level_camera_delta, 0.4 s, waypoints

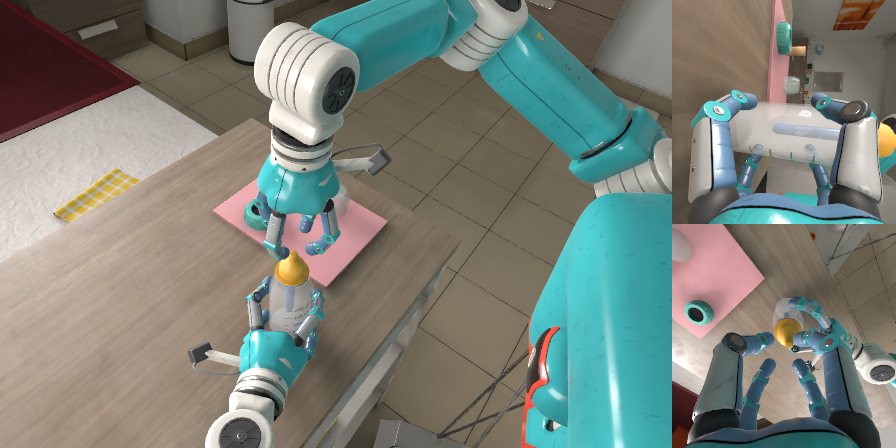R 0 422 365, 0 100 0, -49 0 -87, 33, tips 0 -23 123, 23 0 123, 0 23 123, -23 0 123. L 1 559 355, 18 19 97, -66 -70 26, 76, tips 0 46 123, 45 0 123, 0 -44 123, -43 0 122. Base. Camera 611, 9 73 68, 99 -12 0

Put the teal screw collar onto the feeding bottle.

R487487540500477500510t500495500i505500500m500506500r494500500 L500500500500500500485t501482497i465495490m509534489r525495494 B500500500
